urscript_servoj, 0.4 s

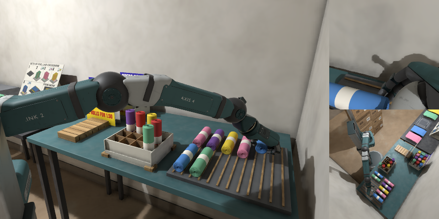R joints 99 70 39 25 60, -38 -839 65, 46 -44 -77, -79 -59 -13, 33, tips 15 22 124, 21 69 125, 4 71 126. Torso joints 558. Base. Camera -492 -233 432, 86 -41 -32, -43 -90 0
servoj([1.7310, 1.2143, 0.6863, 0.4367, 1.0434])
rq_move(168)
set_thumb([0.015, 0.022, 0.124])
set_index([0.021, 0.069, 0.125])
set_middle([0.004, 0.071, 0.126])
set_torso([0.558])
set_base([0.000, 0.000, 0.0000])

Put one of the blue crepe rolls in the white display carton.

servoj([1.7296, 1.2051, 0.6892, 0.4432, 1.0444])
rq_move(208)
set_thumb([0.016, 0.038, 0.120])
set_index([0.020, 0.060, 0.123])
set_middle([0.004, 0.063, 0.124])
set_base([0.000, 0.000, 0.0002])
